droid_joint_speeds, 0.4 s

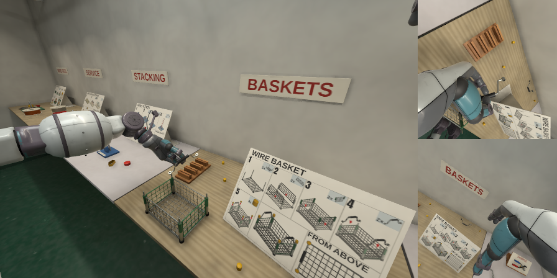R joints 147 28 -61 99 86 -115 68, 600 -33 1482, 0 0 -100, 100 0 0, 119, tips 21 -13 152, 30 130 154, 6 130 155. L joints 109 92 -85 100 129 -62 82, 630 485 1046, 16 -96 -21, -35 -26 90, 0, tips 24 -44 133, 27 -69 136, 9 -56 79. Torso joints 423. Base. Head 36 25. Camera 216 55 1409, 73 54 -42, 59 -81 0

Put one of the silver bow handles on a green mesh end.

[0.00, 0.00, 0.00, 0.00, 0.00, 0.00, 0.00, 0.00, 0.000, 0.000, 0.000, 0.000, 0.000, 0.000, 0.000, 0.000, 0.000, -0.02, 0.28, -0.25, -0.14, 0.73, -0.41, 0.28, 1.00, 0.000, 0.000, 0.000, 0.000, 0.000, 0.000, 0.000, 0.000, 0.000, -0.001, 0.000, 0.000, 0.000, 0.00, 0.00]
